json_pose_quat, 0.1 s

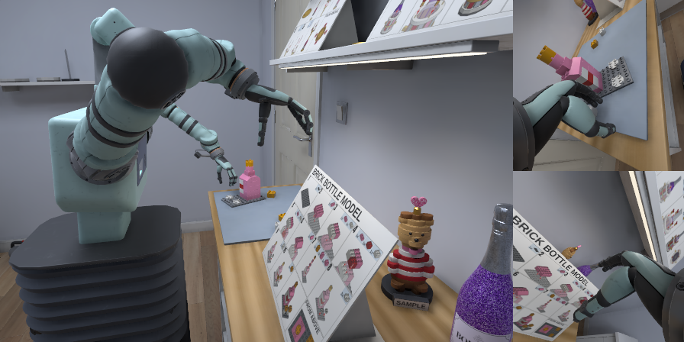R 413 -264 383, 16 -27 -95, 93 -27 23, 81, tips 13 -10 103, 18 89 104, 3 89 105. L 360 433 57, 0 0 -100, -70 72 0, 44, tips 13 -12 105, 17 -67 105, 3 -70 105. Base. Camera 228 -883 504, 19 94 -29, 98 -20 -2
{"right": {"position": [0.413, -0.264, 0.383], "rotation": [0.159, 0.796, 0.583, -0.016], "gripper": 0.081, "thumb": [0.013, -0.010, 0.103], "index": [0.018, 0.089, 0.104], "middle": [0.003, 0.089, 0.105]}, "left": {"position": [0.360, 0.433, 0.057], "rotation": [0.001, 0.377, -0.926, -0.001], "gripper": 0.044, "thumb": [0.013, -0.012, 0.105], "index": [0.017, -0.067, 0.105], "middle": [0.003, -0.070, 0.105]}, "base": [0.000, 0.000, 0.000]}

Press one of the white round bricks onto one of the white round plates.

{"right": {"rotation": [0.160, 0.797, 0.583, -0.016]}, "left": {"position": [0.375, 0.440, 0.058], "rotation": [0.001, 0.437, -0.899, -0.001], "gripper": 0.046, "thumb": [0.013, -0.010, 0.105], "index": [0.017, -0.069, 0.105], "middle": [0.003, -0.069, 0.105]}}
